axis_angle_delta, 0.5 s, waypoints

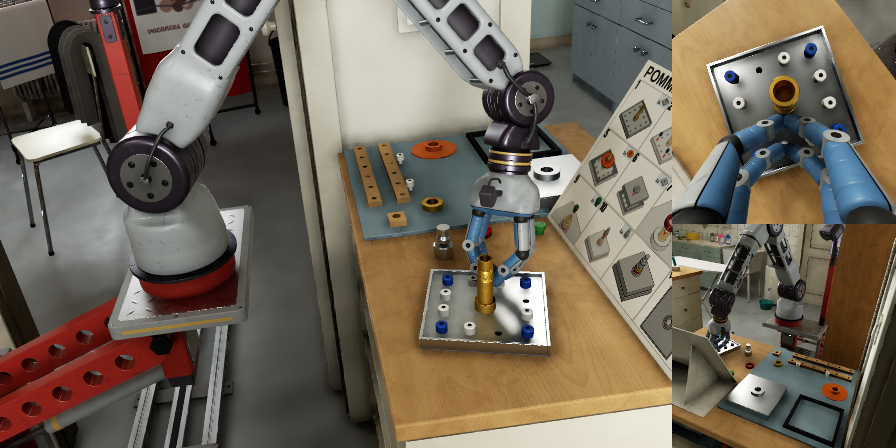R 757 -159 44, -19 -28 -94, -82 57 0, 0, tips 18 -6 147, 18 7 147, -18 7 146, -18 -6 146. Base. Camera 519 -952 600, 2 87 -48, 99 -8 -11

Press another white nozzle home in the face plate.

position: 0.9 3.6 1.3; rotation: -0.38 0.33 -0.86 1.5; gripper: 3.6; thumb: 0.0 -2.0 0.0; index: 0.0 1.9 0.0; middle: 0.0 1.9 0.1; ring: 0.0 -2.0 0.1
base: 0.0 0.0 0.0
